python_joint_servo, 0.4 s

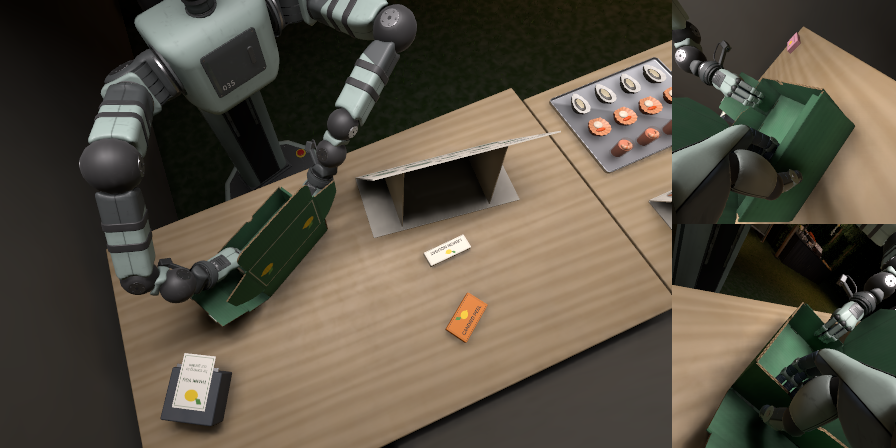R joints 119 18 -28 87 -62 -44 -89, 431 -301 841, -7 -2 -100, -15 99 -1, 27, tips 13 20 104, 18 59 105, 3 59 105, -10 59 102. L joints 100 19 63 104 26 -3 -90, 428 -59 835, 4 -3 -100, -8 100 -4, 4, tips 13 -33 104, 18 -50 105, 3 -48 104, -10 -47 102. Torso joints 684. Base. Camera 818 -199 1732, -32 18 -93, 63 78 -6
right.servo_j([2.082, 0.319, -0.485, 1.511, -1.084, -0.767, -1.553])
right.gripper.move(0.027)
right.move_thumb(0.013, 0.020, 0.104)
right.move_index(0.018, 0.059, 0.105)
right.move_middle(0.003, 0.059, 0.105)
right.move_ring(-0.010, 0.059, 0.102)
left.servo_j([1.753, 0.335, 1.105, 1.812, 0.453, -0.052, -1.578])
left.gripper.move(0.004)
left.move_thumb(0.013, -0.033, 0.104)
left.move_index(0.018, -0.050, 0.105)
left.move_middle(0.003, -0.048, 0.104)
left.move_ring(-0.010, -0.047, 0.102)
torso.move(0.684)
base.move(0.000, 0.000, 0.000)

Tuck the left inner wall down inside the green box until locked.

right.gripper.move(0.013)
right.move_thumb(0.013, 0.027, 0.105)
right.move_index(0.018, 0.051, 0.105)
right.move_middle(0.003, 0.050, 0.106)
right.move_ring(-0.010, 0.052, 0.102)
left.servo_j([1.752, 0.335, 1.104, 1.812, 0.452, -0.050, -1.579])
left.gripper.move(0.000)
left.move_thumb(0.014, -0.050, 0.096)
left.move_index(0.017, -0.041, 0.102)
left.move_middle(0.004, -0.040, 0.100)
left.move_ring(-0.010, -0.045, 0.101)
